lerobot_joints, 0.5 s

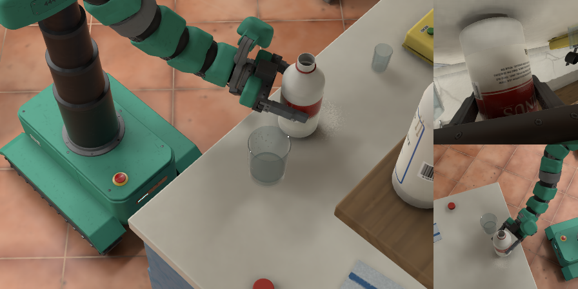R joints -7 18 27 30 -57 -18 -20, 711 88 94, 88 43 -22, -44 90 0, 79. Torso joints 403. Camera 1157 -602 1171, -39 38 -84, 72 70 -1
{"j1.pos": -6.8, "j2.pos": 18.2, "j3.pos": 26.8, "j4.pos": 29.7, "j5.pos": -57.4, "j6.pos": -18.4, "j7.pos": -19.7, "grip.pos": 72, "t1.pos": 403.5}

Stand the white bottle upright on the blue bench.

{"j1.pos": -6.8, "j2.pos": 18.4, "j3.pos": 26.7, "j4.pos": 29.7, "j5.pos": -57.5, "j6.pos": -18.5, "j7.pos": -19.7, "grip.pos": 62, "t1.pos": 403.5}
